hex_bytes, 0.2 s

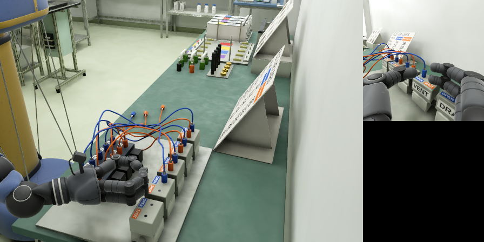R -79 493 625, 93 -2 38, 38 -6 -92, 24, tips 0 -24 158, 15 23 160, -15 22 160. Camera 622, 1 49 87, 100 -2 0

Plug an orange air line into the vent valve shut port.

9AF6A07CF818708711D6B800800800800800800800800800
